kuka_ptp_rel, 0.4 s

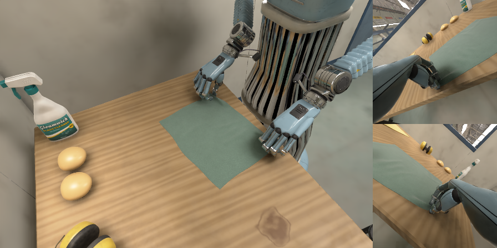R joints -7 30 -55 108 -35 -49 67, 311 -54 16, 1 3 -100, 98 18 1, 7, tips 16 74 127, 25 97 127, 6 97 127, -11 98 122, -28 101 106. L joints -41 11 -8 112 -9 -22 23, 252 245 16, 2 -3 -100, -98 -18 -2, 6, tips 16 -75 127, 25 -97 127, 6 -99 127, -11 -99 122, -28 -101 106. Torso joints 503. Camera 642 567 644, -22 -63 -75, -90 42 -9

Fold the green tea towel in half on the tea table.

R: PTP_REL {A1 -0.13, A2 0.06, A3 0.03, A4 0.09, A5 -0.14, A6 0.04, A7 0.08}
R: GRIP(4.8)
R: SET_index({index_x 0.1, index_y -6.3, index_z 0.0})
R: SET_middle({middle_x 0.0, middle_y -5.1, middle_z 0.0})
R: SET_ring({ring_x 0.0, ring_y -6.3, ring_z -0.1})
R: SET_little({little_x 0.9, little_y -5.7, little_z 0.0})
L: PTP_REL {A1 -0.34, A2 0.20, A3 -0.03, A4 0.62, A5 0.12, A6 -0.21, A7 -0.01}
L: GRIP(0.0)
L: SET_thumb({thumb_x -0.3, thumb_y -4.9, thumb_z -0.9})
L: SET_index({index_x 0.1, index_y 6.0, index_z 0.2})
L: SET_middle({middle_x 0.0, middle_y 5.9, middle_z 0.2})
L: SET_ring({ring_x 0.0, ring_y 6.3, ring_z -0.1})
L: SET_little({little_x -0.1, little_y 6.3, little_z 0.1})
